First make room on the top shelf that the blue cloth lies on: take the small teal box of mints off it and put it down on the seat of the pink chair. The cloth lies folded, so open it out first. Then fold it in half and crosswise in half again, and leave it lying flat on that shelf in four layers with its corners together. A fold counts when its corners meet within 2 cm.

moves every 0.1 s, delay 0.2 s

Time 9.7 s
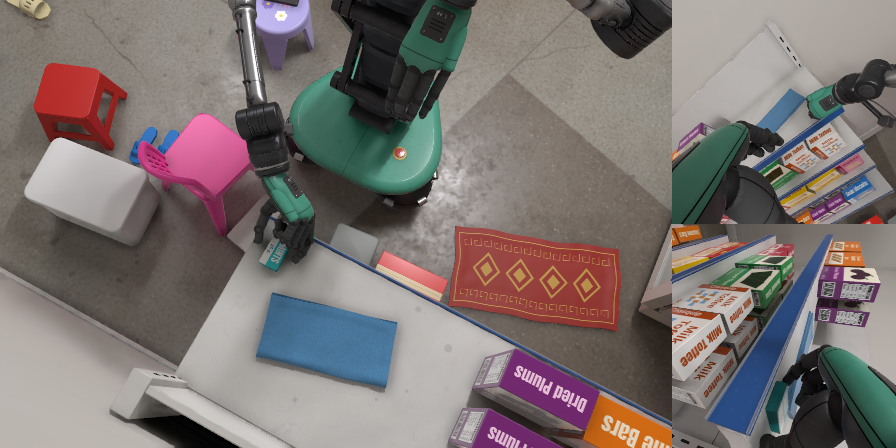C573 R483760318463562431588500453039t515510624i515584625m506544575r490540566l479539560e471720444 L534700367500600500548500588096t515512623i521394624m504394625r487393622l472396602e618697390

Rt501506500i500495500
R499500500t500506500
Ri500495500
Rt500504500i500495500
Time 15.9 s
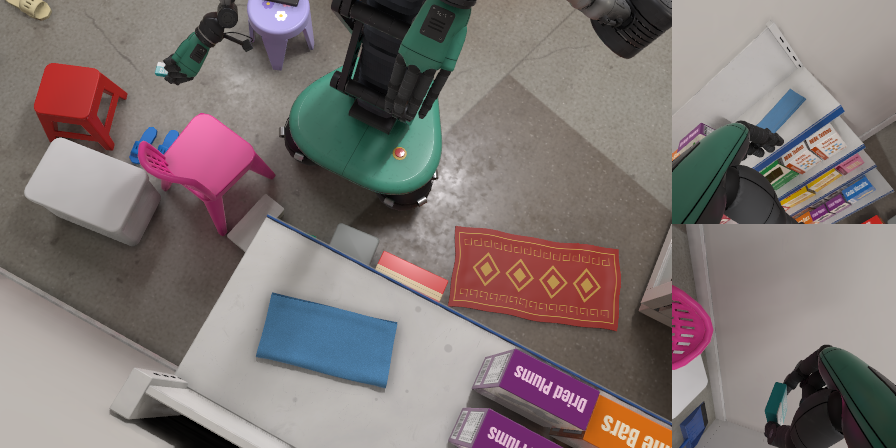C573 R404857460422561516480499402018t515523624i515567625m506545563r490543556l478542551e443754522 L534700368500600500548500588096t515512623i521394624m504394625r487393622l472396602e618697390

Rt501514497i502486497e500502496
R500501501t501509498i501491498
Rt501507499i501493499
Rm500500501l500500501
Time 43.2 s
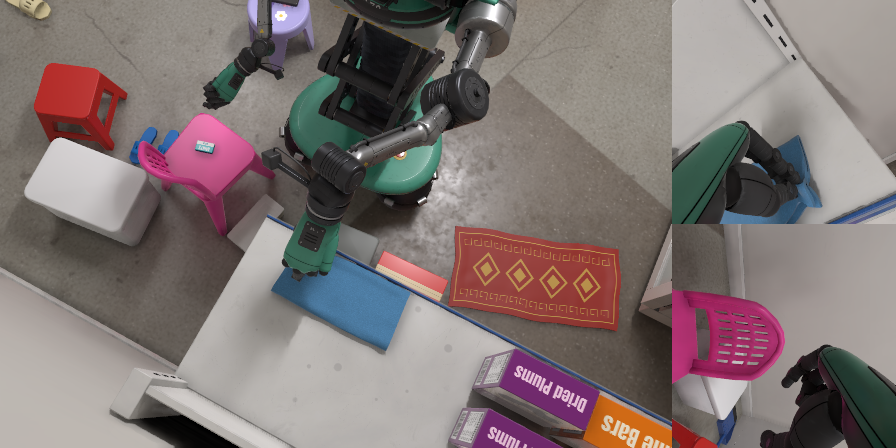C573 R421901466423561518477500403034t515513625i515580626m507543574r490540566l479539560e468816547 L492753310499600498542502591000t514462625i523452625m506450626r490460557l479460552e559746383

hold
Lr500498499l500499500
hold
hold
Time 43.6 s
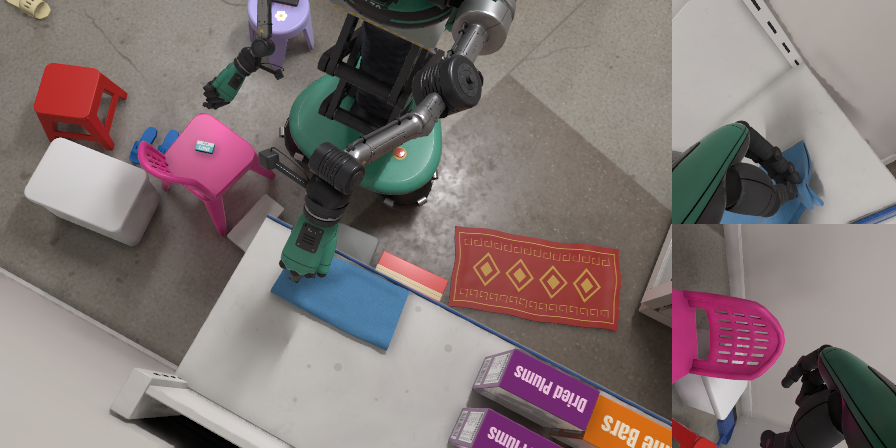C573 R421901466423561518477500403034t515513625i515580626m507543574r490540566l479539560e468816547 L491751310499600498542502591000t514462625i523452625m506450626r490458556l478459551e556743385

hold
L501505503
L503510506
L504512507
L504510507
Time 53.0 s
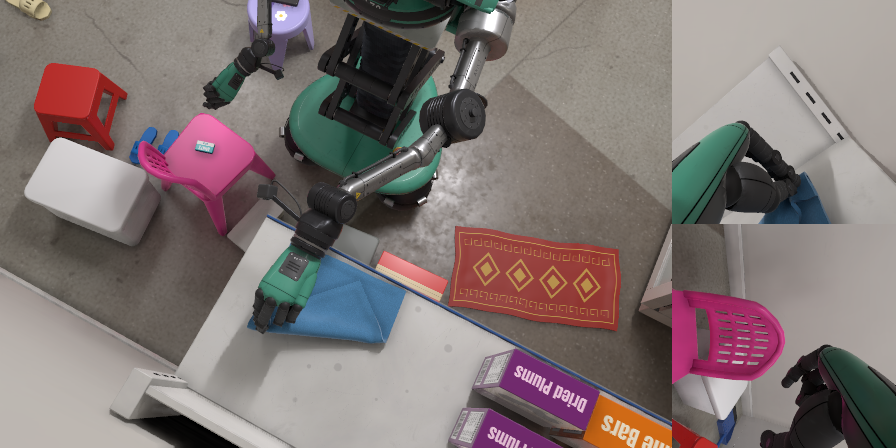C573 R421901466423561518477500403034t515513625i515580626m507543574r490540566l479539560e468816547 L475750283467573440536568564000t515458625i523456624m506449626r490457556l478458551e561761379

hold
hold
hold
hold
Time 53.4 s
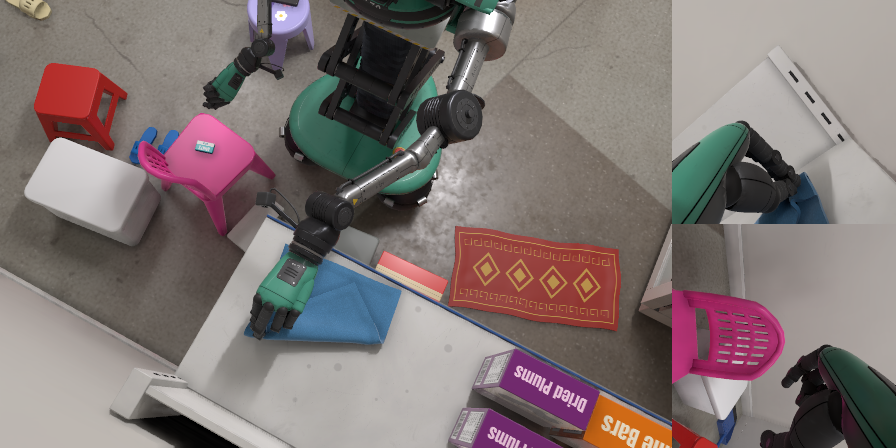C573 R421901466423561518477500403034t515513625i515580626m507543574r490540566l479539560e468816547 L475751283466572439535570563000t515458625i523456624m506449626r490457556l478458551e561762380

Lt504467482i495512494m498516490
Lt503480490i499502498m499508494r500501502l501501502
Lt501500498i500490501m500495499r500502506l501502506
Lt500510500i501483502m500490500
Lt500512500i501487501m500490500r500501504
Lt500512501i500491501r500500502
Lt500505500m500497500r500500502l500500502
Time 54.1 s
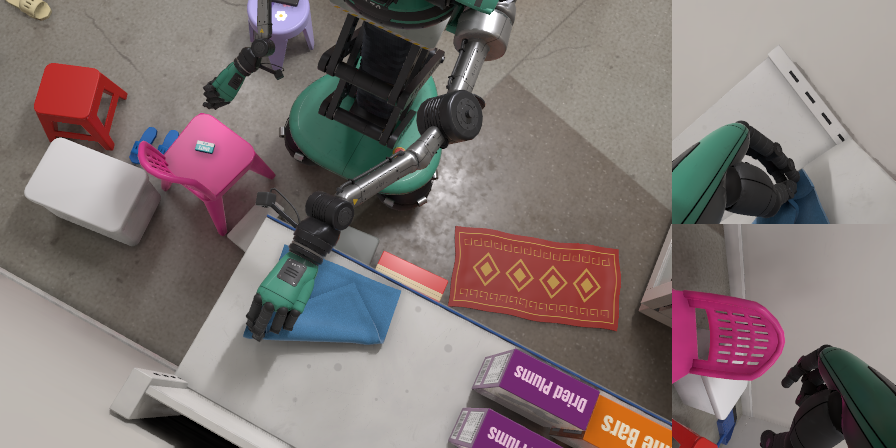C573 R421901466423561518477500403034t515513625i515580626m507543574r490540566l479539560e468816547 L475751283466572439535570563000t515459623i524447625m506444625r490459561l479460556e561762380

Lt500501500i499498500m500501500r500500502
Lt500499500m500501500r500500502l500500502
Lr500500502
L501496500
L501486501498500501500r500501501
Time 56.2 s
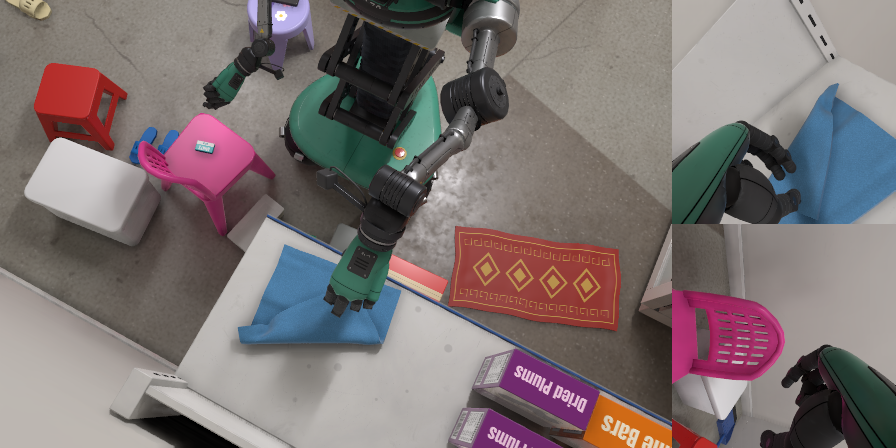C573 R421901466423561518477500403034t515513625i515580626m507543574r490540566l479539560e468816547 L510747297497599490547510587016t515469624i524438625m506438625r490460566l479461559e568744380

hold
hold
hold
hold
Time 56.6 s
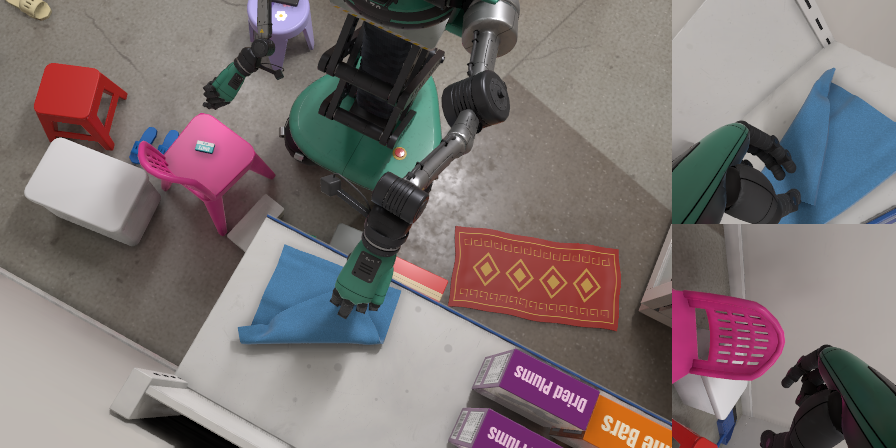C573 R421901466423561518477500403034t515513625i515580626m507543574r490540566l479539560e468816547 L512750297500600492548507588016t515469624i524438625m506438625r490460566l479461559e569745379

hold
L500501499
L499503499
L498505498
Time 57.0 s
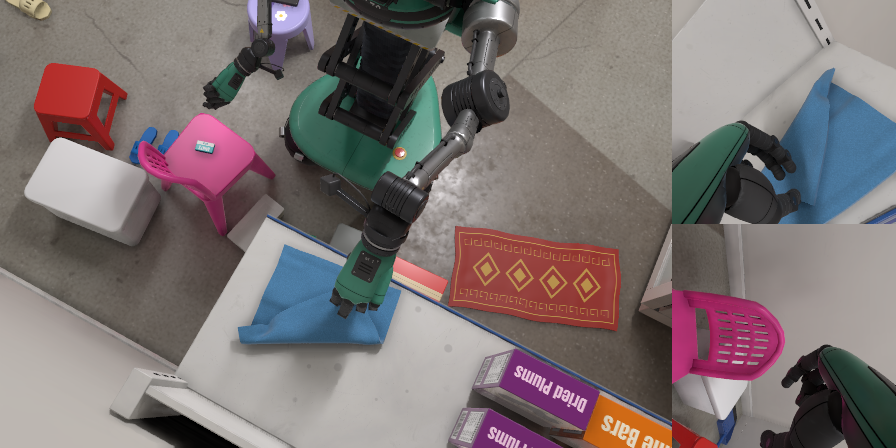C573 R421901466423561518477500403034t515513625i515580626m507543574r490540566l479539560e468816547 L512750297500600492548507588016t515469624i524438625m506438625r490460566l479461559e569745379

L498506498
L499505498501500500500
L499505498
L498504499
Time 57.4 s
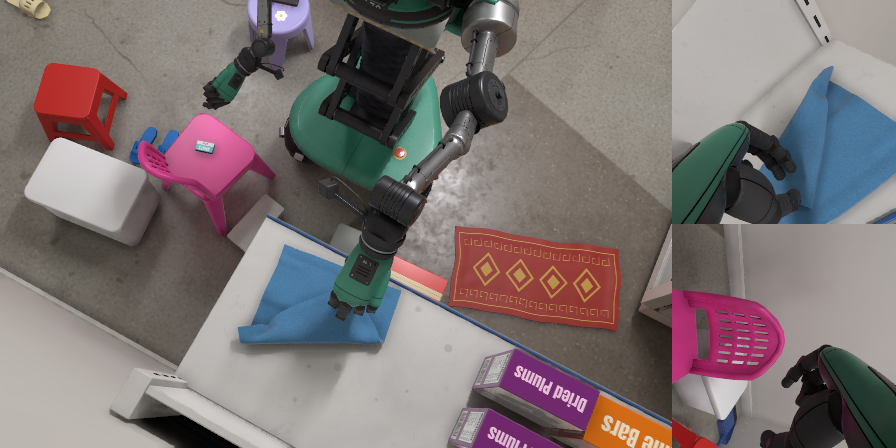C573 R421901466423561518477500403034t515513625i515580626m507543574r490540566l479539560e468816547 L511753296500600493548506588016t515469624i524438625m506438625r490460566l479461559e568746379

L498505499
L499505499
L500505499
L500505499
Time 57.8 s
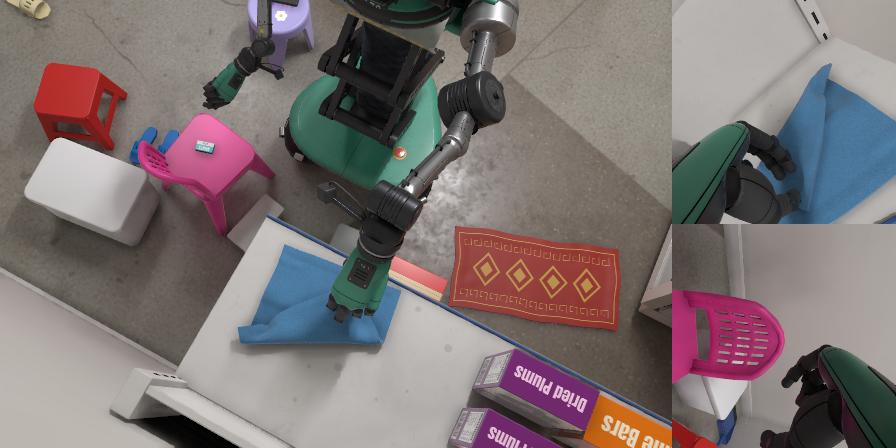C573 R421901466423561518477500403034t515513625i515580626m507543574r490540566l479539560e468816547 L511755295500600493548506588016t515469624i524438625m506438625r490460566l479461559e568747379

L500505500
L500506501
L500506500
L500506500
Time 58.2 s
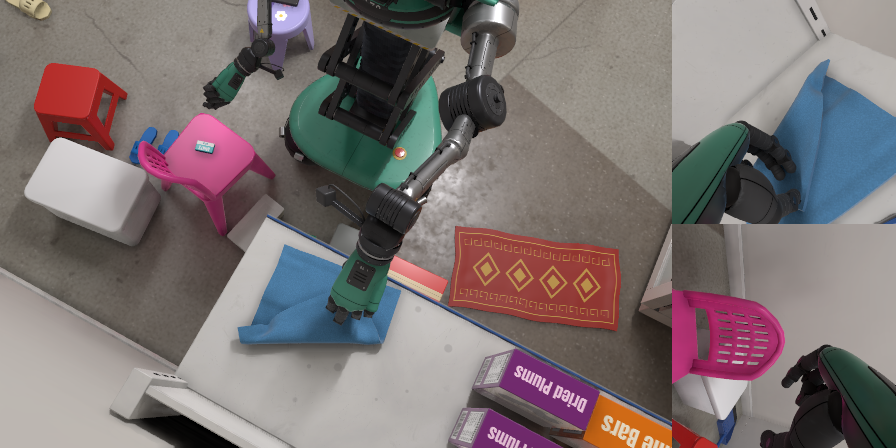C573 R421901466423561518477500403034t515513625i515580626m507543574r490540566l479539560e468816547 L511757295500600493548506588016t515469624i524438625m506438625r490460566l479461559e569749378

L500499500
hold
Lt500501501
hold
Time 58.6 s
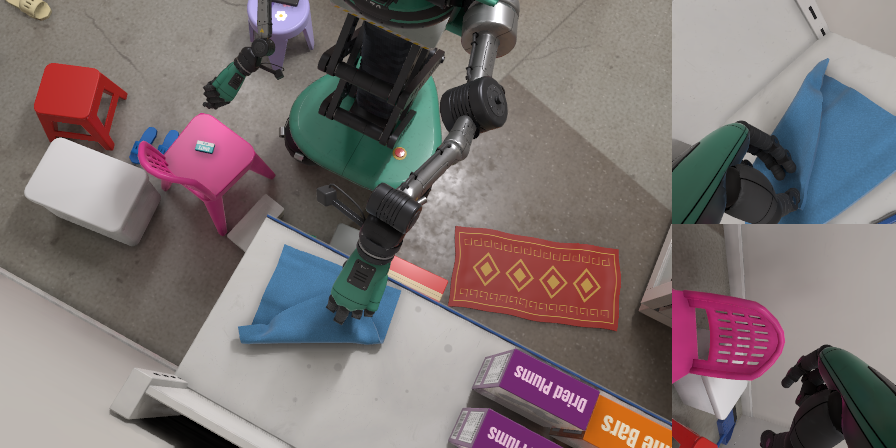C573 R421901466423561518477500403034t515513625i515580626m507543574r490540566l479539560e468816547 L511757295500600493548506588016t515468624i524438625m506437625r490460566l479461559e569749378

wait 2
Lt500496500i500504500m500504500
Lt500495500i500505500
Lt500494500i500505500m500505500
L500501500t500494500i500505500m500505500
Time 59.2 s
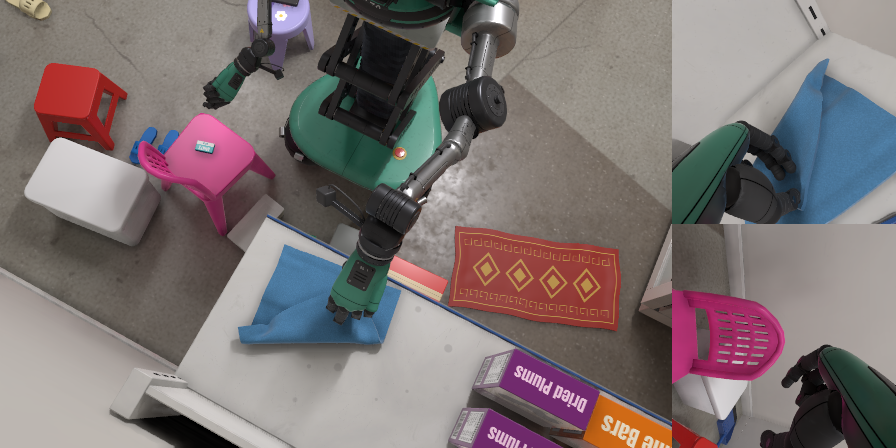C573 R421901466423561518477500403034t515513625i515580626m507543574r490540566l479539560e468816547 L511757295500600493548506588013t515467625i524439625m506439625r490460566l479461559e569749379

Lt500494500i500506500m500505500
Lt500494500i500506500m500505500
Lt500492499i500507499m500505500
Lt500493499i500507499m500505500
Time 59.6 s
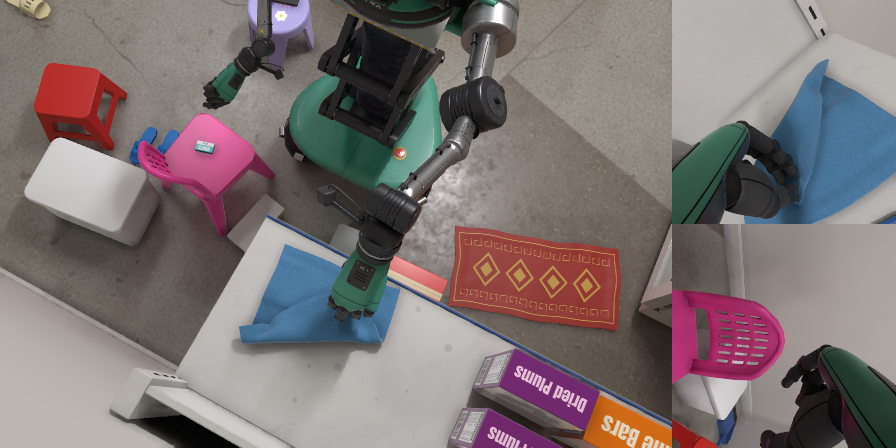C573 R421901466423561518477500403034t515513625i515580626m507543574r490540566l479539560e468816547 L511757295500600493548506588002t515461625i524445626m506445625r490460566l479461559e569749378

Lt500493499i500506499m500505500
Lm500506500
Lt501488496i497506498m500506497r500500499
Lt503472488i495513494m498514492r500500497l500500498
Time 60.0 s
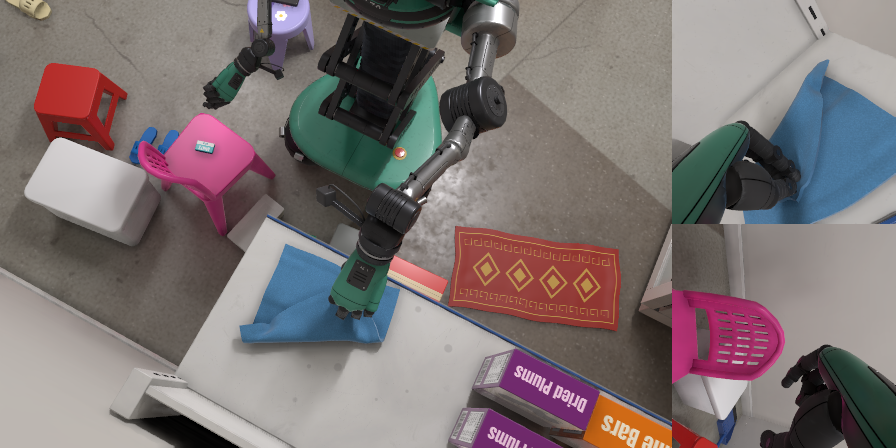C573 R421901466423561518477500403034t515513625i515580626m507543574r490540566l479539560e468816547 L511757295500600493548506588000t514457625i525450626m506449626r490460566l479461559e569749378

Lt505461480i493518491m497519488
L500500500r500500497l501500497
Li492515492r500500497
Li493516492l501499498
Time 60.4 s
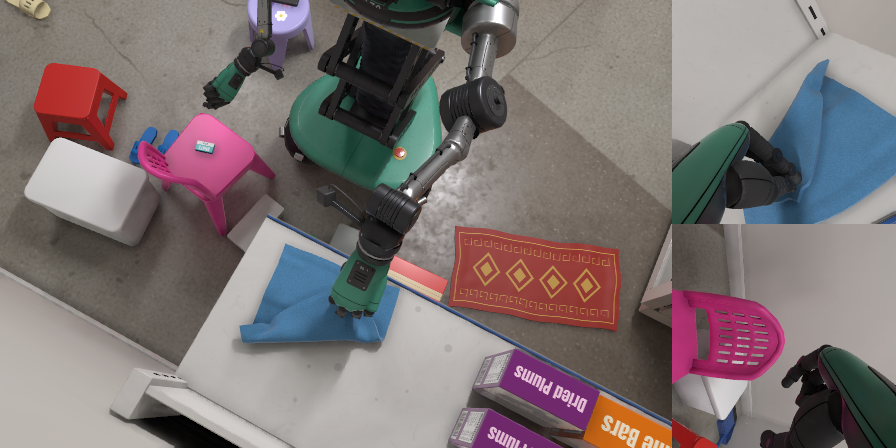C573 R421901466423561518477500403034t515513625i515580626m507543574r490540566l479539560e468816547 L511757295500600493548506588000t516454625i526453625m508451626r490460564l478460558e569749378

Lr500500497l501499498
Ll500500498
Li493517491r500499497l500500498
L500498499499500500500l500500498
L499492497497500501500r500499498l500499498
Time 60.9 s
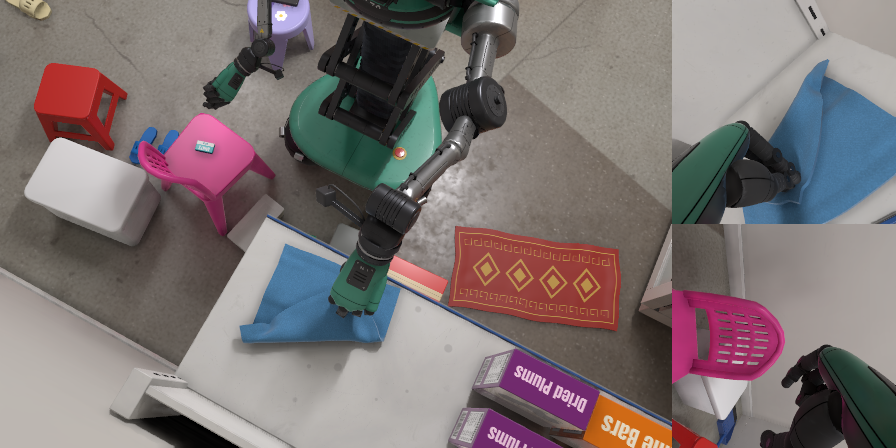C573 R421901466423561518477500403034t515513625i515580626m507543574r490540566l479539560e468816547 L511757295500600493548506588000t515452624i524452625m506452626r490460560l479460554e569749378

L498487495495499502500r500499498l500499498
L497485495494499503500
L497488496495500502500r499499499l500499499
Lr499499499
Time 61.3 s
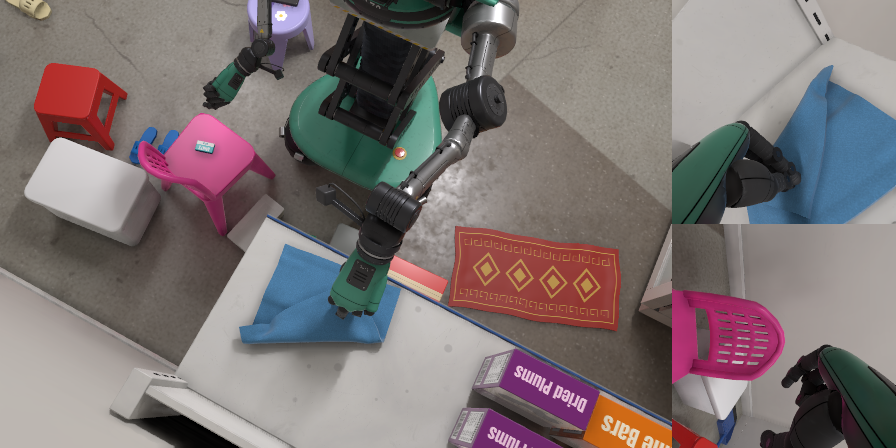C573 R421901466423561518477500403034t515513625i515580626m507543574r490540566l479539560e468816547 L510754294498599489547511588000t515451624i524453625m506452626r490459557l478459552e569748379

L500498499t500503501i499498501m500498500r499499500
Lt500505501i499497501r500501504l501501503
Lt500504500r500501506l501502505
Lr500502507l501502506
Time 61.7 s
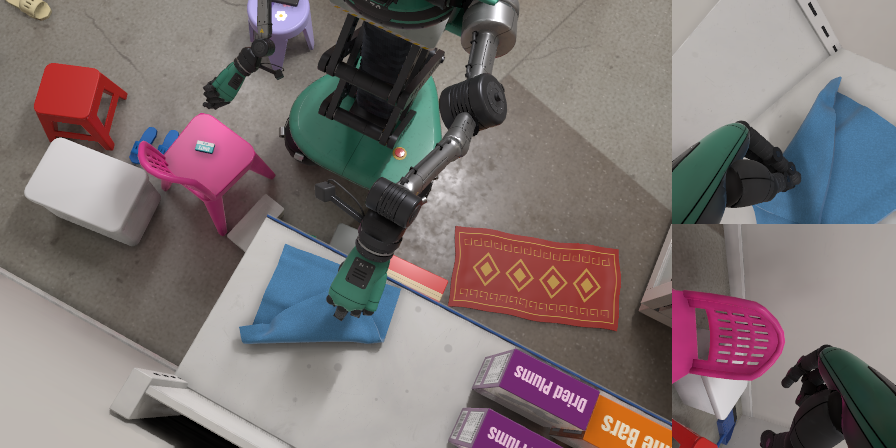C573 R421901466423561518477500403034t515513625i515580626m507543574r490540566l479539560e468816547 L509751293497599485547514587000t515452624i525452625m506451626r490458556l478458551e569747379

Lt501500499r500501505l500501505
Lt501497498i500501499m499502498r500500501l500500501
Lt501499499i501500500m499501499r500499499l500500499
Lt501500499i501499500m499500500l500500499
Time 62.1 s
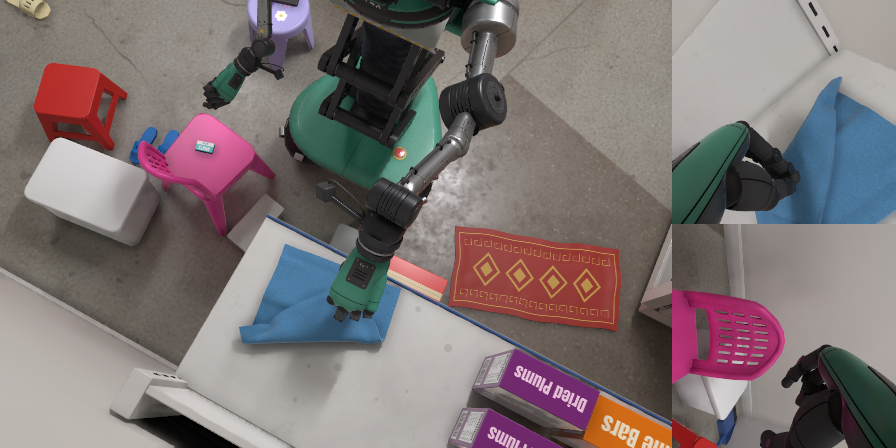C573 R421901466423561518477500403034t515513625i515580626m507543574r490540566l479539560e468816547 L509751293497599485547515587000t515456624i523451625m506449626r490460563l479460557e569747379

Lt501499499
Lt500499499i501498500
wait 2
L500500500500499501500i502495502r500500499l501500499
L500500501500496501500t500500499i502493502m500498500
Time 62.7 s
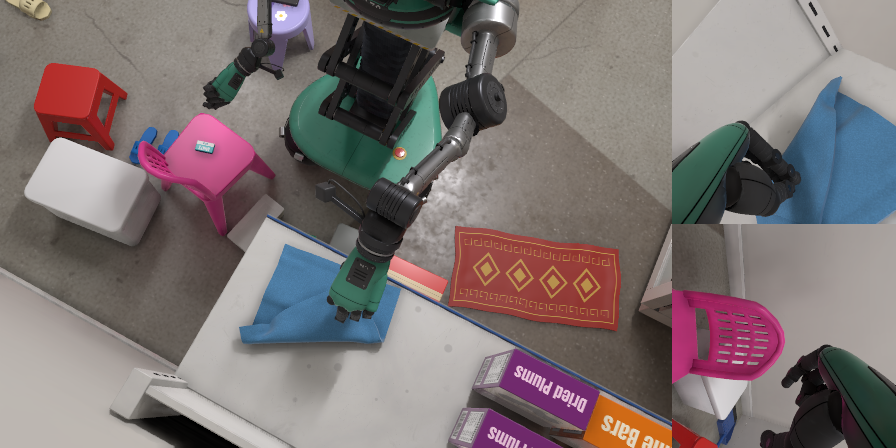C573 R421901466423561518477500403034t515513625i515580626m507543574r490540566l479539560e468816547 L509751293497599485547515587000t514457623i524453625m505450625r490459563l478460557e569747379

L501500502501493502500t500507500i502490502m500492501r500501501l501500501
L502500502502488503500t499514500i501488500m500486501r500501503l500500502
L502501502502485503500t499515501i501487501m500487501r500501503
L501501503502483504500t500510501r500500502l500500502
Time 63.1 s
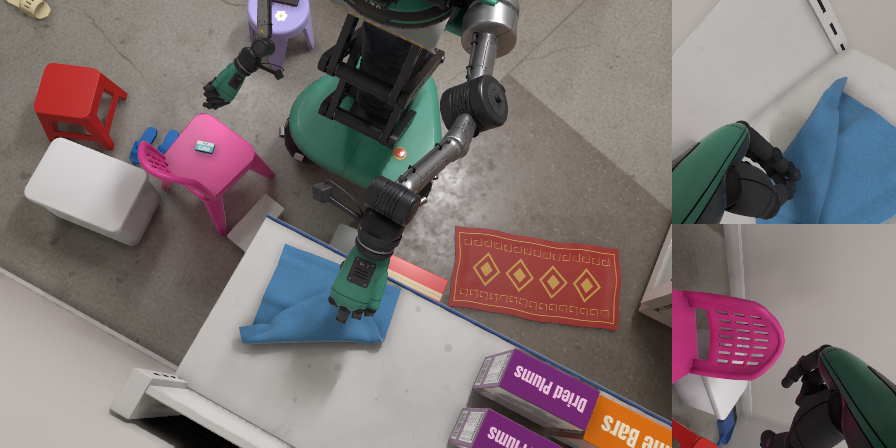C573 R421901466423561518477500403034t515513625i515580626m507543574r490540566l479539560e468816547 L510751293495599486540515591000t514459623i525448626m505445626r490460563l479460557e569748379

L501501503503482504500i499494500r500500502
L502500503503482504500t501501500i499498499m501500499
L502500503502482504500t501499500
L503500503502482504500i499500499
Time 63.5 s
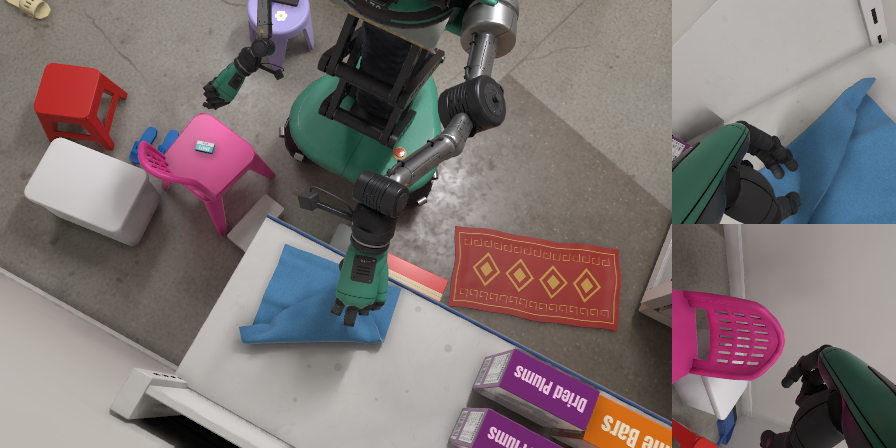C573 R421901466423561518477500403034t515513625i515580626m507543574r490540566l479539560e468816547 L510752294493599488515513598021t514472624i525436627m505435626r490460566l479461559e568749379

L503500503503482504500
L502500503503483504500
L502501503502485503500t500499501i499501500m500501500
L501501502502488502500
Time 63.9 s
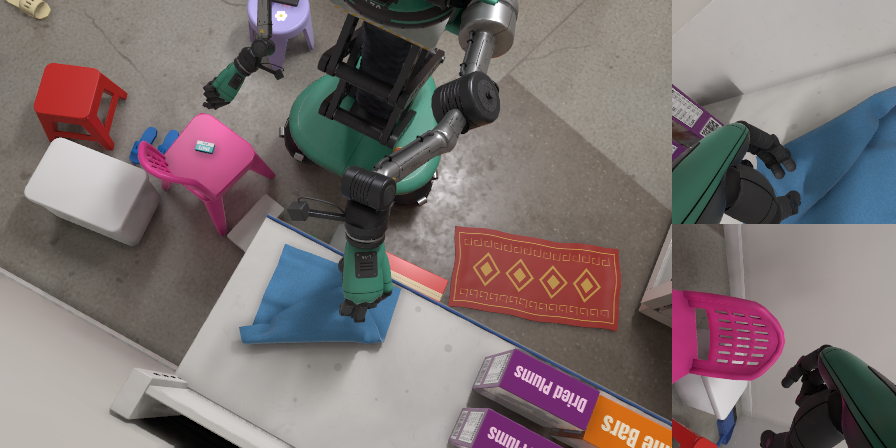C573 R421901466423561518477500403034t515513625i515580626m507543574r490540566l479539560e468816547 L511752295489599490484508598020t515471624i524436625m506436625r490460566l479461559e564747380

L501500501501492501500
L501499501501496501500
L501500501
L500500500500500500500
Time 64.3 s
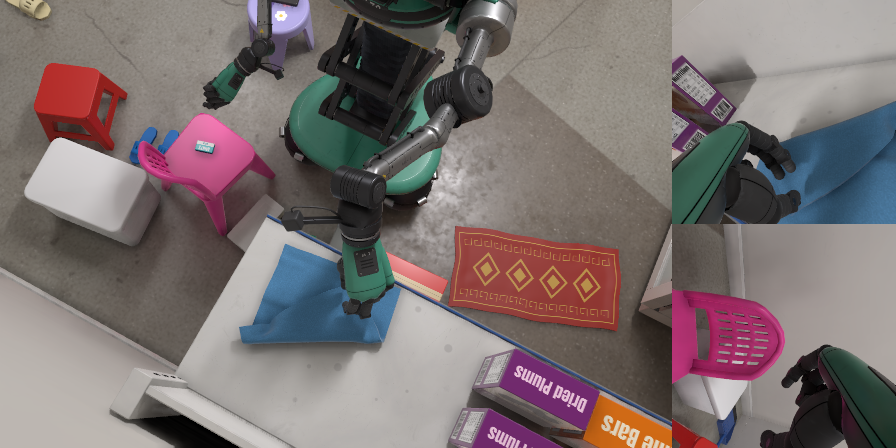C573 R421901466423561518477500403034t515513625i515580626m507543574r490540566l479539560e468816547 L511752296488599490472506596018t515470625i523437625m506437625r490460566l479461559e562745382

L500500500
L500500500
L500502499
L500503498
L499504498
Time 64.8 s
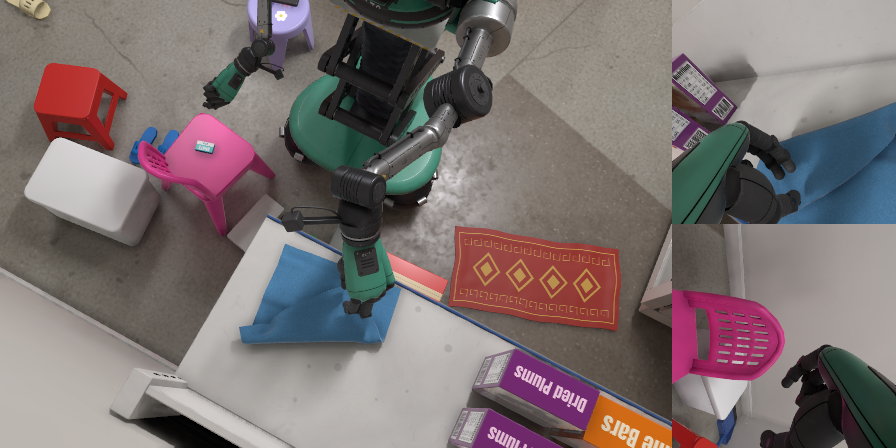C573 R421901466423561518477500403034t515513625i515580626m507543574r490540566l479539560e468816547 L512752296488599490471506596018t515470625i523437625m506437625r490460566l479461559e562745382

L499504498
L499504498500500499500
L499504498
L499504499
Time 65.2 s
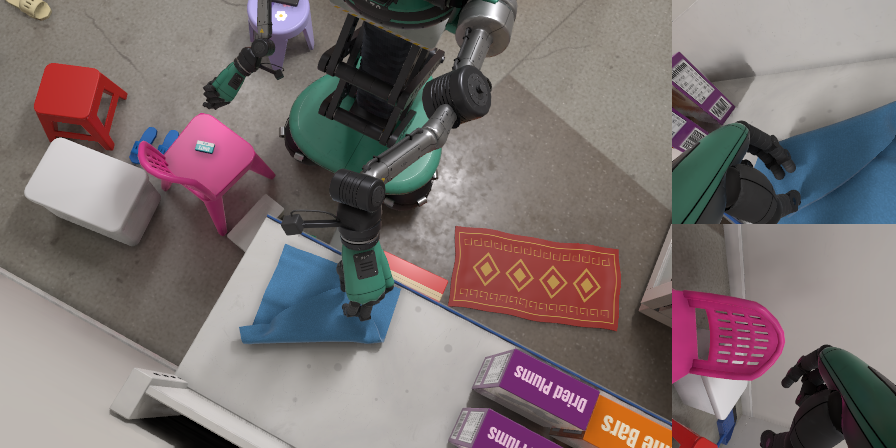C573 R421901466423561518477500403034t515513625i515580626m507543574r490540566l479539560e468816547 L511754295488599490472506596018t515470625i523437625m506437625r490460566l479461559e561746382

L500504499
L501504499
L500504500
L500505500
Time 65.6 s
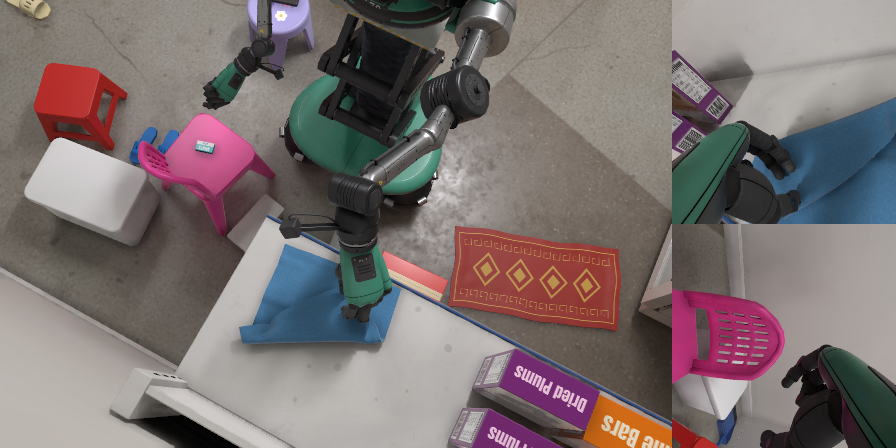C573 R421901466423561518477500403034t515513625i515580626m507543574r490540566l479539560e468816547 L511756294489599490472506596018t515470625i523437625m506437625r490460566l479461559e561747382

L500506500
L500499500t501500500
hold
Lm501500500
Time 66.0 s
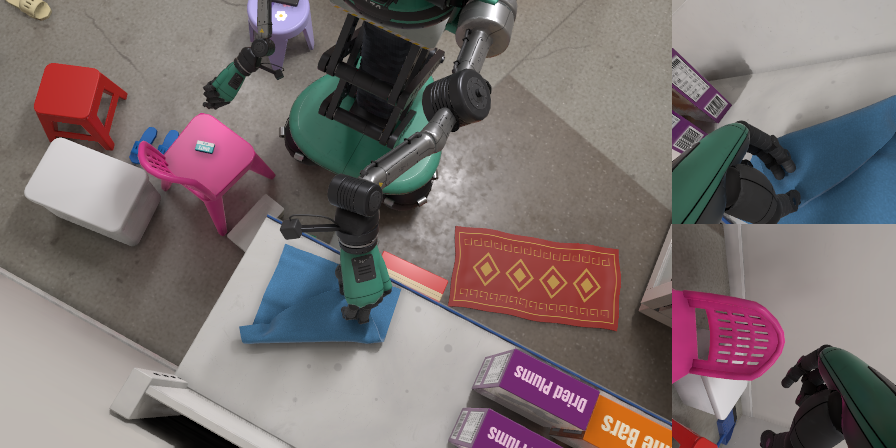C573 R421901466423561518477500403034t515513625i515580626m507543574r490540566l479539560e468816547 L511757295488599490472506596017t515469624i523437625m506437625r490460566l479461559e561748381

hold
hold
Lt500501500
Lt500498500i500502500m499502500
L500501500t500495500i500505500m499505500
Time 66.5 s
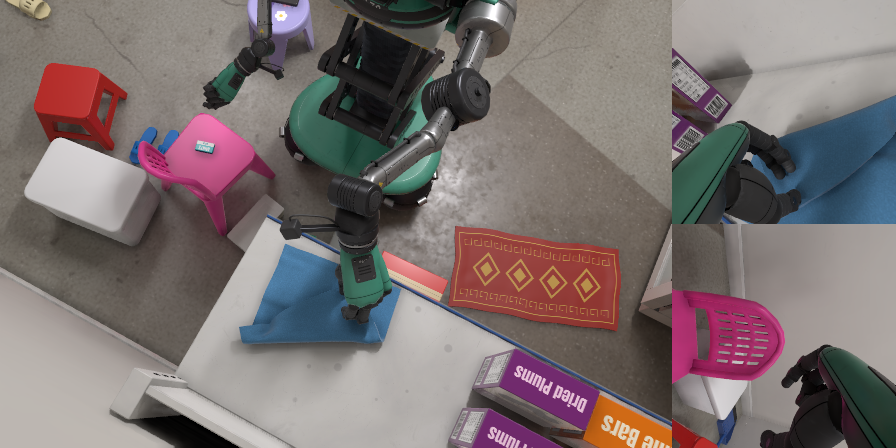C573 R421901466423561518477500403034t515513625i515580626m507543574r490540566l479539560e468816547 L511757295489599490472506596017t515469625i523437625m507437625r490460566l479461559e561747382

hold
Lt500495500i500505500m500505500
Lt500495500i500505500m500505500
Lt499495500i500506500m500505500
Lt499494500i500506500m500505500
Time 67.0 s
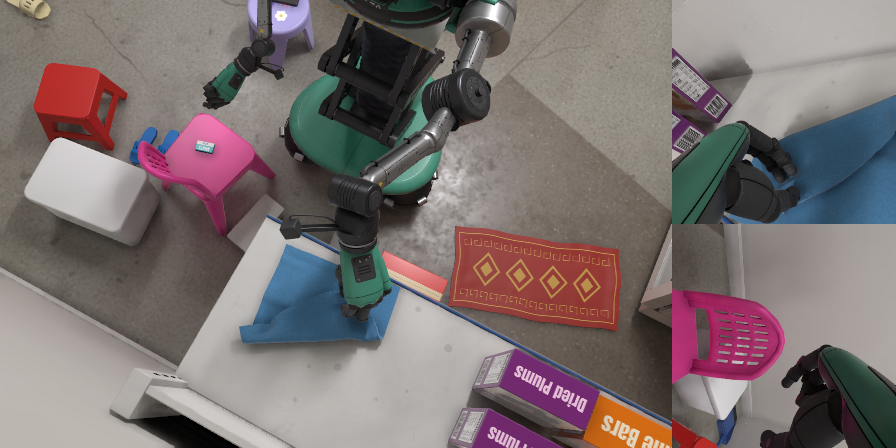C573 R421901466423561518477500403034t515513625i515580626m507543574r490540566l479539560e468816547 L511757295488599490472506596007t516465625i523442626m506442625r490460566l479461559e561748381

Lt500494500i500506500m500505500
Lt500492500i500507499m500506500
Lt500492499m500506499
Lt500495498i499504499m500503499
